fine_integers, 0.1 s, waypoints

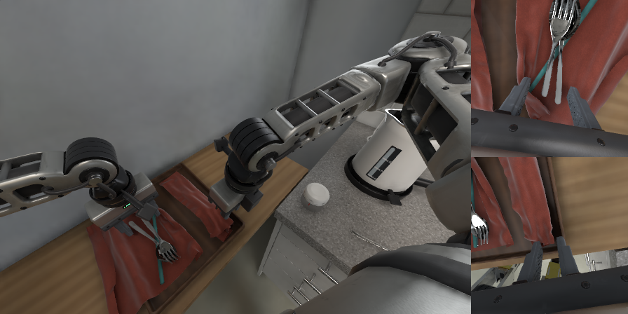R 306 -95 79, 12 16 -98, 39 -91 -10, 23. L 376 107 44, 3 1 -100, -40 92 0, 57. Base. Head -22 45. Camera 115 -31 449, 66 -27 -71, -37 -93 0
30550,-9494,7911,-29404,-5925,-2201,2322,37553,10680,4351,-6367,30469,114,5741,0,0,0,-3844,7847

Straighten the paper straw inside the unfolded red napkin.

30541,-9447,7870,-29399,-6009,-2156,2322,37649,10778,3497,-6376,30490,-2,5741,47,0,0,-3832,7847
